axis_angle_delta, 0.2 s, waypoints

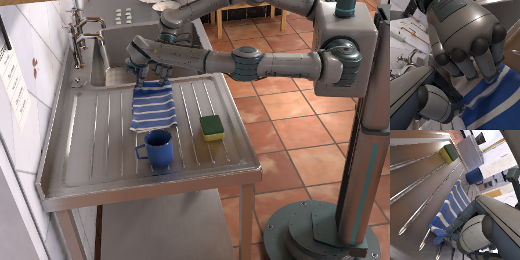R 667 73 939, 31 13 -94, -26 96 5, 0, tips 13 40 123, 23 49 119, 7 52 125, -8 28 64, -17 31 56. L 746 100 947, 20 -2 -98, -30 95 -8, 0, tips 16 -40 123, 23 -55 121, 9 -53 125, -8 -29 64, -17 -31 56. Camera 295 1423 1720, 16 -79 -59, -99 -15 -5

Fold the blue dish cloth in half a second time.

right position: 0.1 -0.3 -1.6; rotation: -0.98 0.19 0.08 0.2; thumb: 0.4 2.0 -0.8; index: -0.2 -0.4 -0.1; middle: -0.2 -1.2 -0.6; ring: 0.0 0.0 -0.1; little: 0.1 0.0 0.1
left position: 0.2 -0.4 -1.8; rotation: -0.78 -0.14 -0.61 0.8; thumb: 0.1 -1.9 -0.8; index: -0.1 0.4 -0.1; middle: -0.4 1.3 -0.7; ring: 0.0 0.0 -0.2; little: 0.1 0.0 0.1
